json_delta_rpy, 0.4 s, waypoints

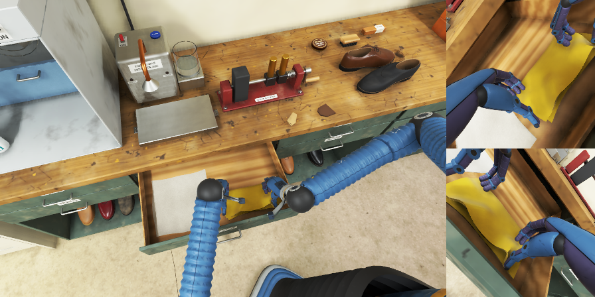R 410 -320 727, -4 3 -100, 81 -58 -5, 50, tips 15 10 144, 22 75 142, 6 76 142, -10 75 138. L 565 -203 735, -23 19 -95, -44 85 28, 70, tips 15 1 143, 23 -84 142, 6 -84 142, -11 -85 138. Camera 394 52 1717, 27 -42 -87, -86 -51 -2

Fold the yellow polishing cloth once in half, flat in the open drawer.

{"right": {"position": {"x": 6.2, "y": 6.4, "z": -0.9}, "rotation": {"roll": 0.0, "pitch": 0.3, "yaw": -11.2}, "grip": 0.44, "thumb": {"thumb_x": 0.0, "thumb_y": 0.3, "thumb_z": 0.5}, "index": {"index_x": 0.1, "index_y": 1.0, "index_z": 0.3}, "middle": {"middle_x": -0.1, "middle_y": -0.3, "middle_z": 0.0}, "ring": {"ring_x": 0.0, "ring_y": -1.4, "ring_z": 0.0}}, "left": {"position": {"x": 0.2, "y": 0.7, "z": -2.0}, "rotation": {"roll": 0.4, "pitch": 0.1, "yaw": 0.1}, "grip": 0.62, "thumb": {"thumb_x": 0.1, "thumb_y": 0.3, "thumb_z": 0.1}, "index": {"index_x": -0.6, "index_y": -1.7, "index_z": 0.5}, "middle": {"middle_x": -0.1, "middle_y": -3.0, "middle_z": 1.0}, "ring": {"ring_x": 0.0, "ring_y": 0.4, "ring_z": 0.0}}}
